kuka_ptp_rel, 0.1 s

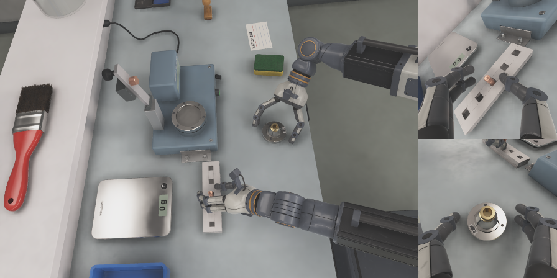R joints 38 75 101 51 -82 -19, 558 -323 21, 44 63 -63, 85 -52 8, 98, tips 0 -58 146, 12 57 147, -12 57 147. L joints -22 78 155 12 -24 43, 747 -132 45, 72 -38 -58, -67 -61 -43, 42, tips 0 30 145, 12 -31 146, -12 -29 147. Torso joints 681. Camera 672 145 889, 8 -46 -88, -99 2 -10

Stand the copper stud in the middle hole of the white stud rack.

R: PTP_REL {A1 0.12, A2 0.14, A3 0.0, A4 -0.04, A5 -0.18, A6 0.04}
R: GRIP(98.4)
L: PTP_REL {A1 0.04, A2 0.05, A3 -1.3, A4 0.05, A5 -0.06, A6 -0.07}
L: GRIP(42.7)
